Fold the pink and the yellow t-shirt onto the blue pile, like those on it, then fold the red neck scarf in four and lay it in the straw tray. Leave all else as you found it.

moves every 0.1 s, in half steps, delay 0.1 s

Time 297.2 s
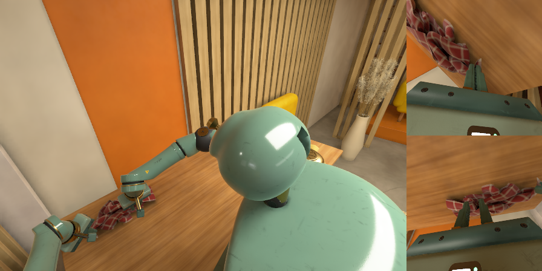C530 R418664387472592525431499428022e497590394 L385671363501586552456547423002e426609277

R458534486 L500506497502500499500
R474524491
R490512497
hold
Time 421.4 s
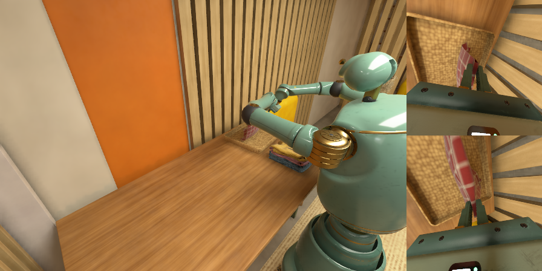C530 R592641556450580533439440551011e687590518 L564640526462581544442442557011e549587440

R473458524513500511500 L476458522513500511500
R475454523513500511500 L475456520513500511500
R476454522511500512500 L475456520511500512500
R476456525511500512500 L476458522511500512500
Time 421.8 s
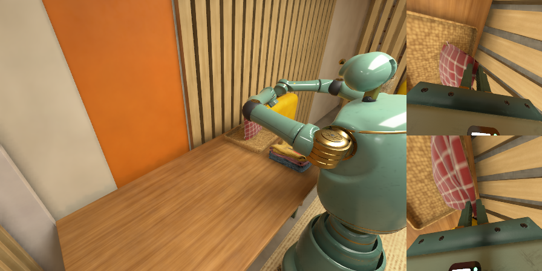C530 R585630562443572539444431546011e684587517 L558629531456574551448433552011e550582440

R473458524511500512500 L477458523511500512500
R475464523511500512500 L475464523511500512500
R477470523513500511500 L475470523511500512500
R477480523513500511500 L477482523513500511500
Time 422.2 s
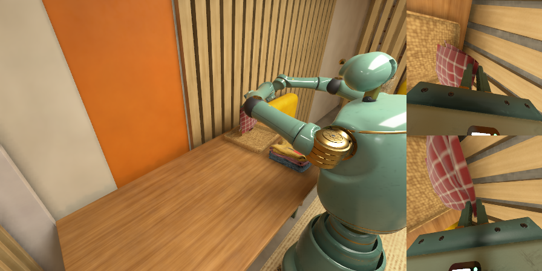C530 R579619568437564545450423540011e681585516 L552619537449565556454424546011e551579441

R476492522511500512500 L477492523513500511500
R476502522510500510500 L477502523510500510500
R476506522509500509500 L477506523507500507500
R477508523509500509500 L476506522507500507500
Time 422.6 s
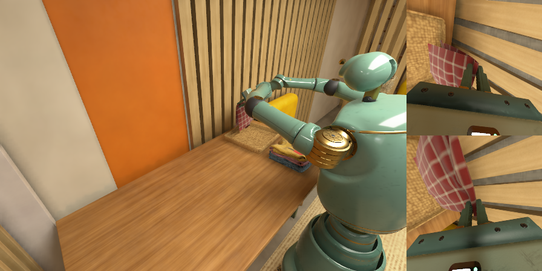C530 R574617573433556549456417534011e676588516 L547616542445557561459418541011e553581442

R477510523507500507500 L477508519507500507500
R476510522507500507500 L477510519507500507500
R477508519507500507500 L478510521507500507500
R478508521507500507500 L478508521507500507500e511508509
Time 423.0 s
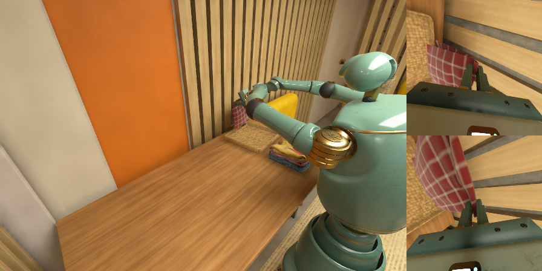C530 R569617578430550551460413530011e672590514 L542616547442552563463415537011e554583443

R479508522509500509500 L478508521507500507500e514502510
R479506522509500509500 L478506521507500507500e516498508
R479506522506500508500 L478506521506500508500e517506510
R477508523507502507500 L478508521507500507500e517514510
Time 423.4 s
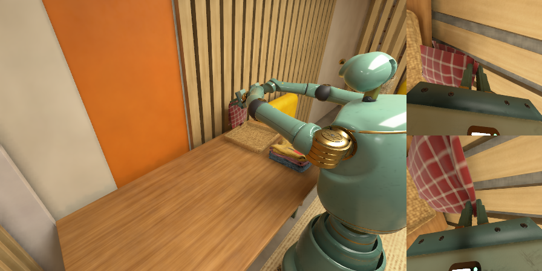C530 R564617583427543554465410525011e665593512 L536616552439545566468411532011e557584445

R478508521507502507500 L479510519507500507500
R487508509 L488508511
R497510502 L498508501
hold
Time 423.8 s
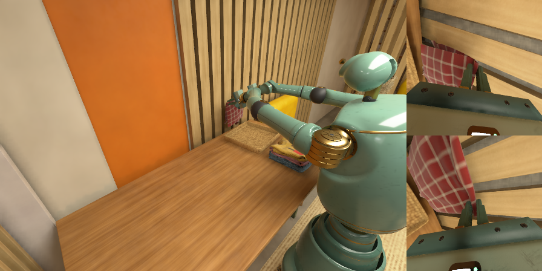C530 R560617587426539555468408523011e656594507 L533616555438541567471409529011e560587447

hold
hold
hold
R502508499501500502500 L502508499
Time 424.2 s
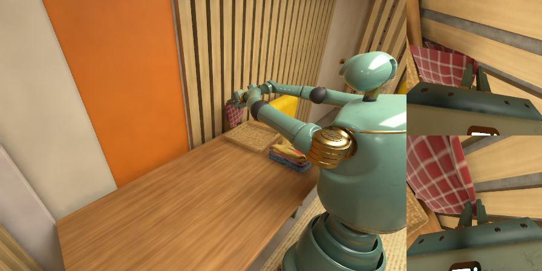C530 R560617587426539555468408522011e656594507 L533616555438541567471409529011e560587447

hold
hold
hold
hold
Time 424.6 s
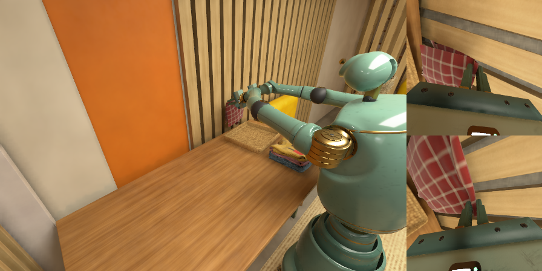C530 R560617587426538556469408522011e656595507 L533616555438541567471409529011e560587447

hold
hold
hold
hold
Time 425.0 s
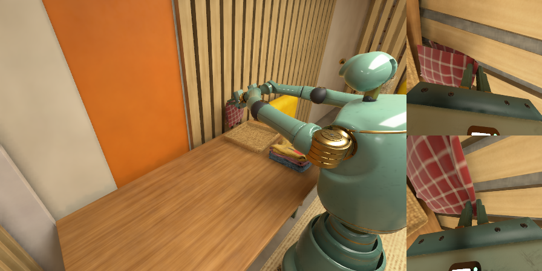C530 R560617587426538556469408522011e656594507 L533616555438541567471409529011e560587447

hold
hold
hold
hold
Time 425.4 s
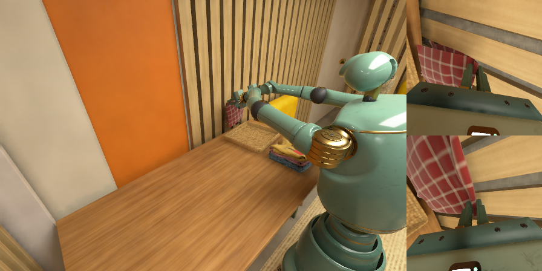C530 R560617587426538556469408522011e656594507 L533616555438541567471409529011e560587447

hold
hold
hold
hold
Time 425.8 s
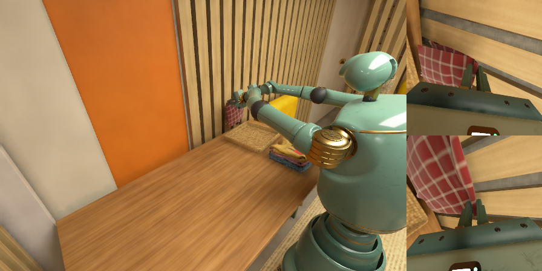C530 R560617587426538556469408522011e656594507 L533616555438541567471409529011e560587447

hold
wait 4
R497514502 L497516502501500502500
R493522505503500500500 L495524506
R492526506 L495528506501500502500
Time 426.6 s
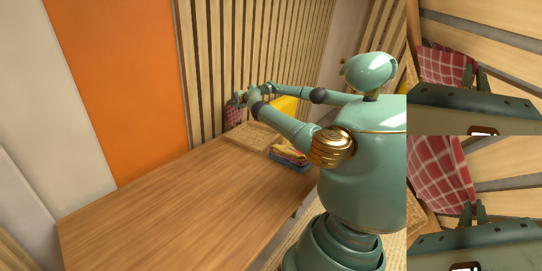C530 R559618587426538556469407522011e654595505 L532618556437540567472408528011e561588448

R496528505501500502500 L495528503
R498532501501500502500 L498532501501502502500e504506502
R500534500 L503534500
R500536497 L503534498
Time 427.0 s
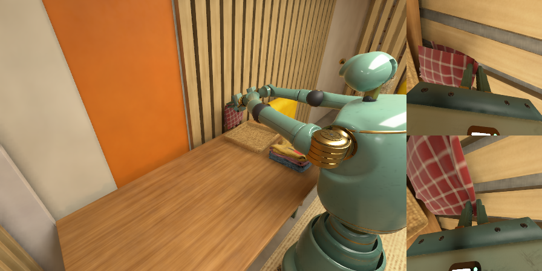C530 R558623588426537556470407521011e650597503 L531622557438539568473408528011e562590448

R502536499 L500536497
R502534499 L502534499
R500528497 L503532498
R504516492498500497500 L510524493498500497500
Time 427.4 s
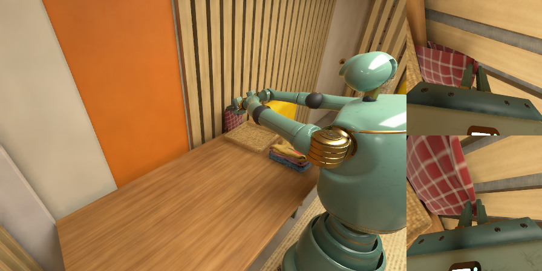C530 R558629588426537556470407521011e649600501 L531628557438539568473408528011e563593448

R514516485494500495500 L516518484495500493500
R528520478493500493500 L521514475493500493500
R537522469491500491500e582488547 L530516469491500491500
R539518465491500491500e573482537 L533516467491498491500
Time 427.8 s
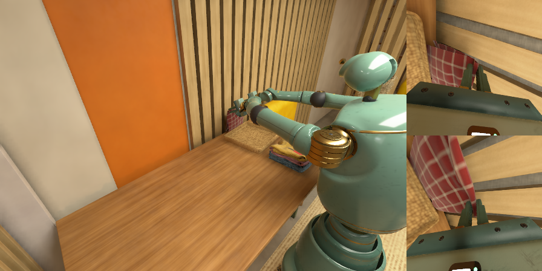C530 R563631583428543555465410525011e662599510 L536631552440545566468411532011e558591446

R536518465491498491500e560484526 L533516467491500491500
R531518468489498491500 L531518471490500490500
R528522473487500489500 L528520473489500488500
R526524474489500488500 L524522475487500489500
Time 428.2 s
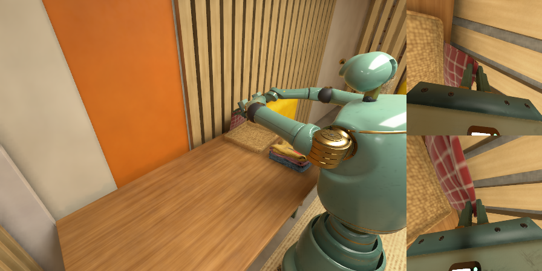C530 R571634577431552551459415532011e673596514 L543633546444554562462416538011e555587444

R523524474489500488500 L524526475487500489500
R524526475486500488500 L524528475489500488500
R523530474486500488500 L523530477488500486500
R521530475489500488500 L523530477489500488500e497494500
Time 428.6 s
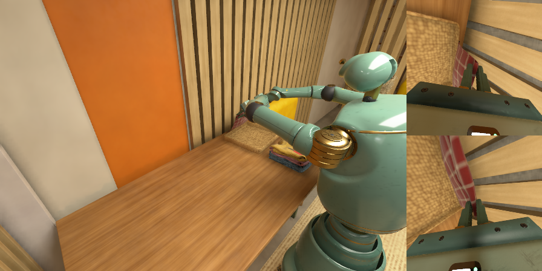C530 R576639571437563546451422539011e676594516 L549638540449564557454424545011e553587443

R521530478490500490500 L527532476487500489500
R523532477490500490500 L526534474487500489500
R524536475489500488500 L524536475490500490500
R524536475489500488500 L523536474490500490500
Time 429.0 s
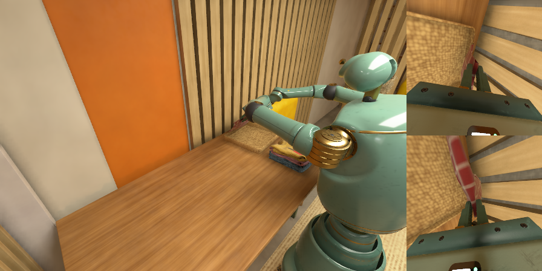C530 R581644566442571541445430545011e679594516 L554643535454573551448431551011e552587443

R523536474489498488500 L526536474489500488500
R526538474489498488500 L524538475489500488500
R527540476489500491500 L524540475489500488500
R525540477489500491500 L524540475490500490500
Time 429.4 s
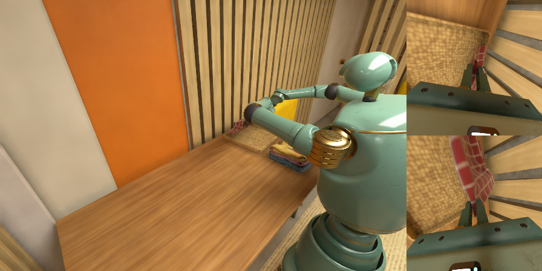C530 R587650561448578535440437549011e681594517 L559649530461580546443440556011e551588442

R524538478489500488500 L527542476490500490500
R524540475489500488500 L527542476487500489500
R526540474490500490500 L524540475487500489500
R526540474490500490500 L524538478490500490500
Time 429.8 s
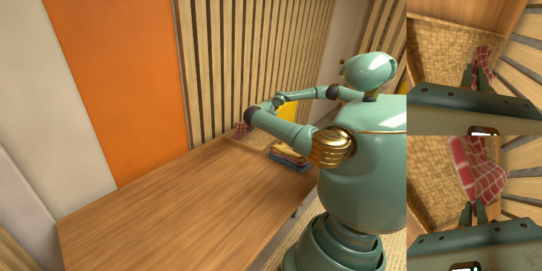C530 R592657555454584528435447554011e683595517 L565656525467586539439449561011e551591442

R524538475490500490500 L524538478490500490500
R522538479490500490500 L523540477490500490500
R521538481490500490500 L521540478490500490500
R521538481490500490500 L521540481490500490500
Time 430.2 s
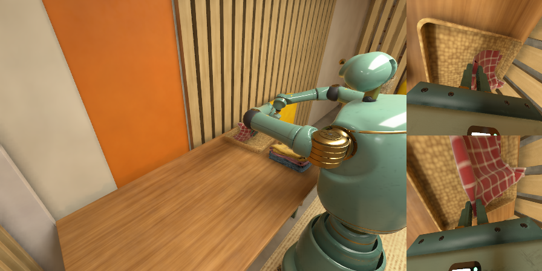C530 R598664551461589522431456558011e684596517 L570663520474591532435459564011e551594442

R521536481490500490500 L519536482491500491500
R514526488 L512526486
hold
hold
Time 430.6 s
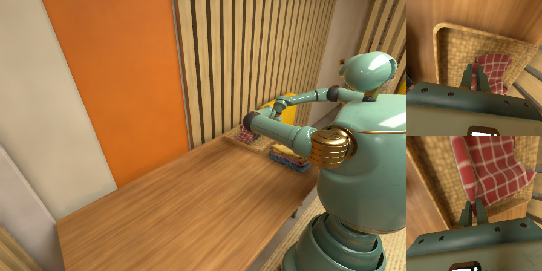C530 R601669547466592517429463560011e684597517 L574668517479594528433465566011e551598442

hold
R498482501502500503500 L495480506504502502500
R495454503505500507500 L486452512506502505500
R493442505507500507500 L485442510505500507500
R492444506507500507500 L489446508505500507500
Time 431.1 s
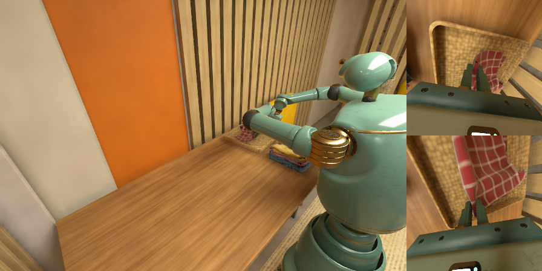C530 R601663548464591519430460559011e686594518 L572662518477592531434462565011e550594441

R493446507507502507500 L490446507507500507500
R493446505506502508500 L491444504507500507500
R492444503506500508500 L491444501506500508500
R494446502506500505500 L494444502506500508500
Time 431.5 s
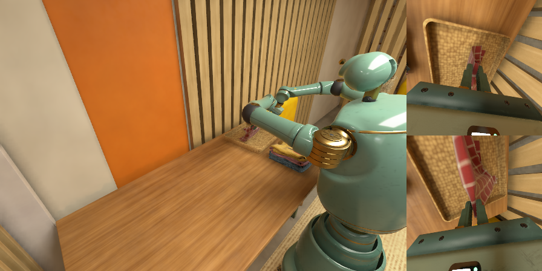C530 R598647550458587525433452557011e689586518 L569646520472589535437455563011e549584440

R494448502506500505500 L496446501507498507500
R491448501507498507500 L496448498506498505500
R493448500507498507500 L495448496505498507500
R494448499505498507500 L495448496506498508500
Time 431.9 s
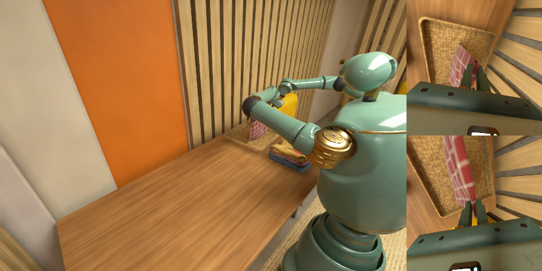C530 R596633550454584529435446554011e690581517 L568632520467586539439449560011e549575438

R493446497505498507500 L494448495507498507500
R493444497507498507500 L492448496506498505500
R492446496507498507500 L491448494505498507500
R492446496507498507500 L493446493506498508500
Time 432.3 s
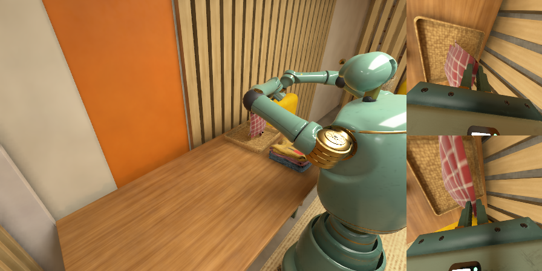C530 R595621550450581531437441551011e691576517 L566620520463582543440444557011e549570436

R491446494506498505500 L493444490507498507500
R491450494506498505500 L496450491506498505500
R493472497 L497474495
L499498498
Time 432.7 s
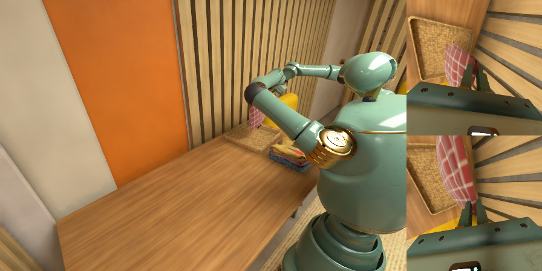C530 R593607549445576534439436547011e691571515 L565606518458578546443438553011e550562433

hold
hold
hold
B499505502
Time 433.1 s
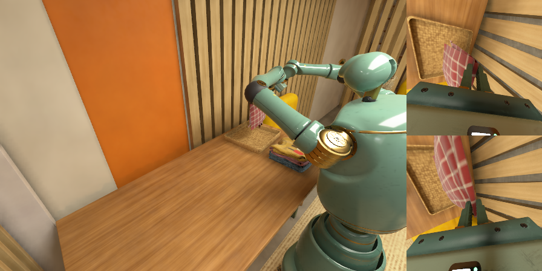C530 R592606550445576534439435546011e691570515 L565605518458578546443438553011e550561433

R502508499 B497515507
B495526513
B493535518
B491543521
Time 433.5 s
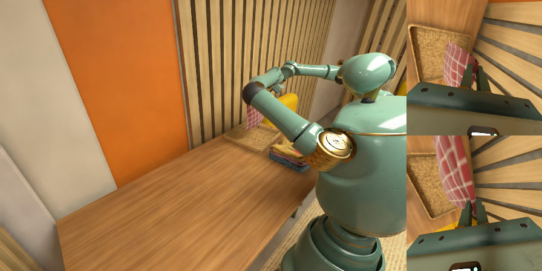C530 R585606544444576533439435545011e683570511 L557605512456578545442438552011e544561426

B490549524
B489552525
B489553526
B489552525
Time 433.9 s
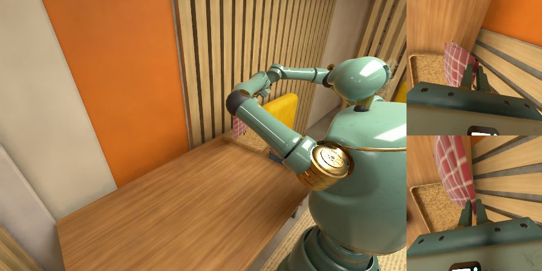C530 R554606520442576529435435540011e652570494 L530605486453578541437438547011e521561396

B490546523
B492540520
B493532515
B495521510
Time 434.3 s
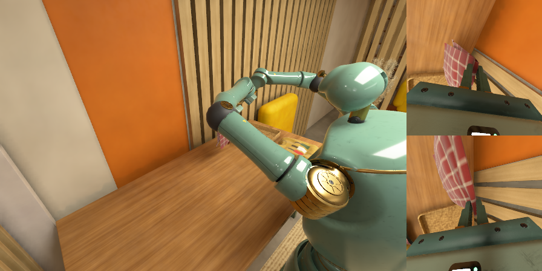C530 R533605500440576525433435536011e636570483 L511604465451578539435438543011e510561378

B498510505
hold
hold
hold
